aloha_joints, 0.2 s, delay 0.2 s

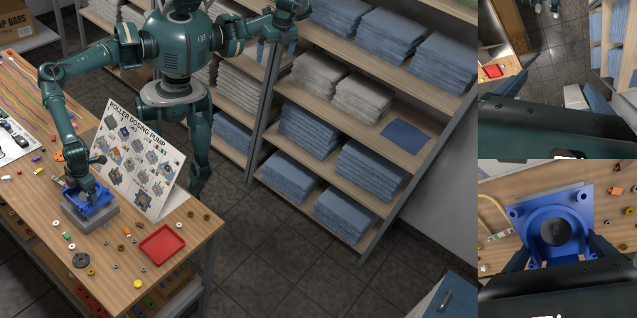R joints 96 65 -114 75 -83 73 -108, 485 -481 980, 0 0 -100, 89 45 0, 103. L joints 142 41 -102 84 128 -115 48, 397 232 1390, 0 0 -100, 0 100 0, 110. Torso joints 493. Base. Camera 1496 -473 2206, -60 35 -72, 38 92 12
[2.472, 0.718, -1.788, 1.472, 2.228, -2.012, 0.832, 1.00, 1.670, 1.135, -1.986, 1.311, -1.447, 1.269, -1.888, 0.94, 0.493, 0.000, 0.000, 0.000]

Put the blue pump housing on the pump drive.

[2.472, 0.716, -1.788, 1.471, 2.228, -2.012, 0.832, 1.00, 1.645, 1.128, -1.987, 1.301, -1.446, 1.243, -1.891, 0.85, 0.493, 0.000, 0.000, 0.000]
